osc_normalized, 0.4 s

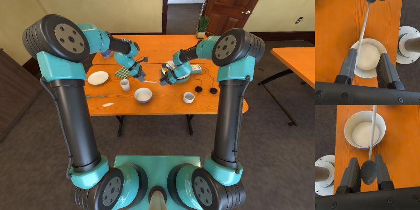R 639 -33 185, -4 77 -64, 100 8 3, 27. L 641 107 228, -4 -54 -84, -100 6 0, 38. Camera 42 0 750, 57 0 -82, 0 -100 0

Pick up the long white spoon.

[-0.051, -0.010, -0.002, -0.012, 0.019, 0.052, 0.98, 0.001, 0.005, -0.017, 0.018, 0.010, -0.032, 0.20]
